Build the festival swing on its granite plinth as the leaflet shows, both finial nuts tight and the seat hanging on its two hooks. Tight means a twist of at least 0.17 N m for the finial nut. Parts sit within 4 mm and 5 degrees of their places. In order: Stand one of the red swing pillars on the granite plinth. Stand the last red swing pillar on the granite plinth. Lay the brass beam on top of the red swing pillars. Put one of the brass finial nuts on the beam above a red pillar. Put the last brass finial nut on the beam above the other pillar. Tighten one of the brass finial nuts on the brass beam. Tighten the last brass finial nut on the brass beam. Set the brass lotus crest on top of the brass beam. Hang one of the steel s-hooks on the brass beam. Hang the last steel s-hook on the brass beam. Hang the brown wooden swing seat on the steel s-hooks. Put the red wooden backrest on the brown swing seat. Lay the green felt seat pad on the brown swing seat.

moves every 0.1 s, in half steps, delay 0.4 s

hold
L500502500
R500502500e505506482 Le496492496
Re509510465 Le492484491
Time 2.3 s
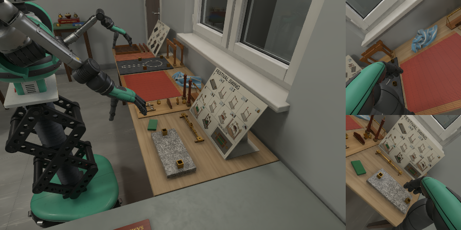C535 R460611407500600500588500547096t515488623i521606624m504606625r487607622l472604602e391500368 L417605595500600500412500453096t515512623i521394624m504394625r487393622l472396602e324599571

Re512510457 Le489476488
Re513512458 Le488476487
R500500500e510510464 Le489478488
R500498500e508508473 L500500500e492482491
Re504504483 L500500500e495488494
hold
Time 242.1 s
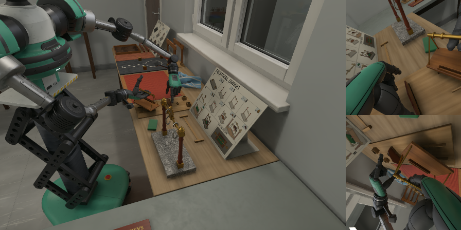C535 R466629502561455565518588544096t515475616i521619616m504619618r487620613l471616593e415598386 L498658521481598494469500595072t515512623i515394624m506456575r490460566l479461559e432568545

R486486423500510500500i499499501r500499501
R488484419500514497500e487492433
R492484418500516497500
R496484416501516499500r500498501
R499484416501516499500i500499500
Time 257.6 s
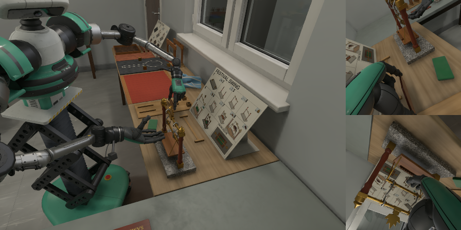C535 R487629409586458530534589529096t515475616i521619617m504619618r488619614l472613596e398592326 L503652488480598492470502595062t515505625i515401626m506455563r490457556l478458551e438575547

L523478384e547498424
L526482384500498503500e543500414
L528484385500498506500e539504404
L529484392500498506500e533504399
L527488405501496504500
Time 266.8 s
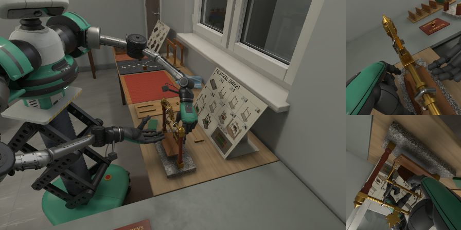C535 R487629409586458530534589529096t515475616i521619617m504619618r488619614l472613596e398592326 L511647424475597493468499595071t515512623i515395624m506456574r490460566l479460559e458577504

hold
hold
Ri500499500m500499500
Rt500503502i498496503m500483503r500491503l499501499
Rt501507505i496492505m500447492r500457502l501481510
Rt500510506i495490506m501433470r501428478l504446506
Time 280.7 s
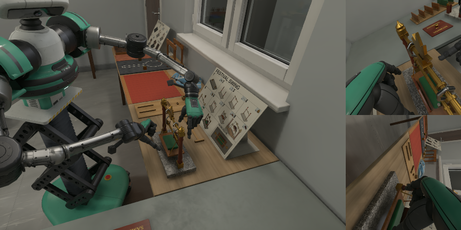C535 R482650414563575520469501595068t515490624i515604624m506543574r490540566l479540559e404591329 L516642426475597493468499595071t515512623i515395624m506456574r490460566l479460559e458576501

hold
hold
hold
L503476503
L506452503
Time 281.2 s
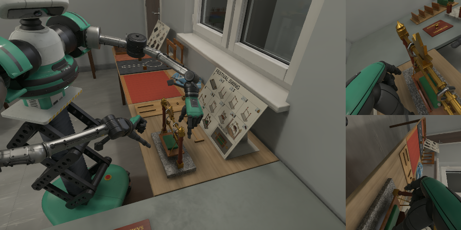C535 R474643411562575520469500595068t515490624i515604624m506543574r490540566l479539559e397585322 L516642426475597493468499595071t515512623i515395624m506456574r490460566l479460559e458576501

L507430507e505460514
L504422513e505454520
L497420530e498456540
L488426549e492460559
L479438571e485468579
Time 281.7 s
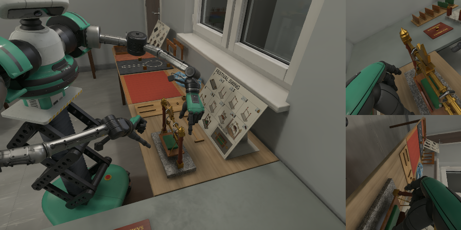C535 R474644411562576520468500595068t515490624i515604624m506543574r490540566l479539559e397585322 L517634426475597493468499595071t515512623i515395624m506456574r490460566l479460559e459571503

L472452585e476474587
L472462585e471478581
L475466577
L478476558
L486484540
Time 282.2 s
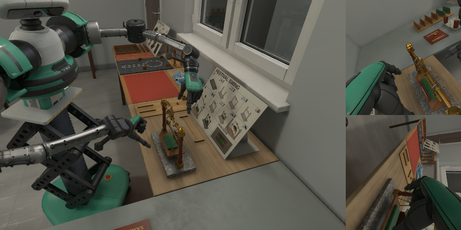C535 R474644411562576521468500595068t515490624i515604624m506543574r490540566l479539559e397585322 L514617439476597493468499595071t515512623i515395624m506456574r490460566l479460559e457563516

L494492520
L498498507
hold
hold
hold
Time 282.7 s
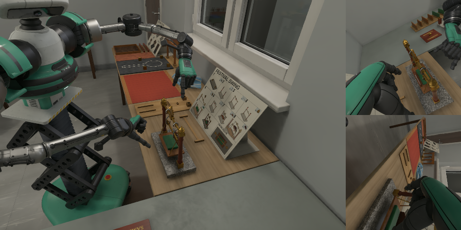C535 R474644412562576520468500595068t515490624i515604624m506543574r490540566l479539559e397585323 L509610455476597493468499595071t515512623i515395624m506456574r490460566l479460559e449559533

hold
hold
hold
hold
hold
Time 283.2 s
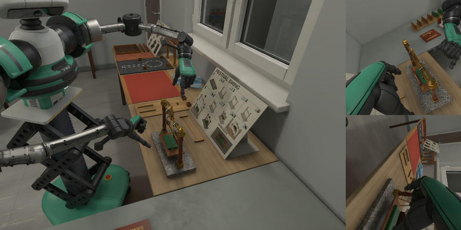C535 R474644411562576520468500595068t515490624i515604624m506543574r490540566l479539559e397585323 L509610455475597493468499595071t515512623i515395624m506456574r490460566l479460559e450559533

hold
hold
hold
hold
hold
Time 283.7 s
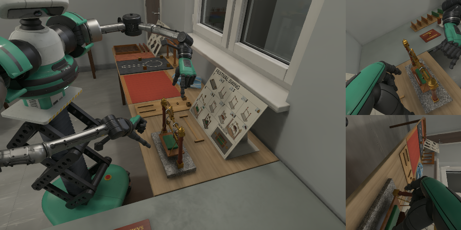C535 R474644411562576520468500595068t515490624i515604624m506543574r490540566l479539559e397585323 L509610455475597493468499595071t515512623i515395624m506456574r490460566l479460559e450559533

done
